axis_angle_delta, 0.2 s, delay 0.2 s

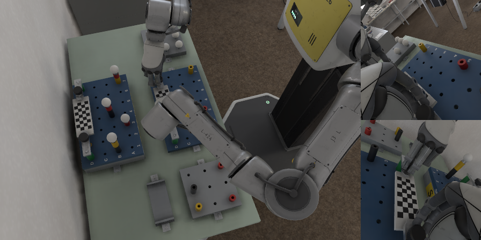R 573 -88 86, -1 -1 -100, 50 87 -1, 22, tips 15 31 134, 26 70 135, 7 67 135, -11 46 60. L 573 93 86, 1 0 -100, 30 95 1, 21, tips 15 -32 134, 26 -70 136, 7 -68 135, -11 -46 60. Base. Camera 656 526 946, -12 -44 -89, -96 26 0

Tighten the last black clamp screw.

right position: -0.1 0.2 0.0; rotation: 0.01 -0.01 -1.00 52.6; gripper: 0.7; thumb: 0.1 1.0 -0.2; index: -0.1 -0.4 -0.1; middle: 0.0 -0.4 -0.1; ring: 0.0 0.0 0.0
left position: -0.2 0.0 0.1; rotation: 0.00 0.00 -1.00 52.8; gripper: 0.7; thumb: 0.0 -0.9 -0.2; index: -0.1 0.6 -0.1; middle: 0.0 0.4 -0.1; ring: 0.0 0.0 0.0
base: 0.0 0.0 0.0
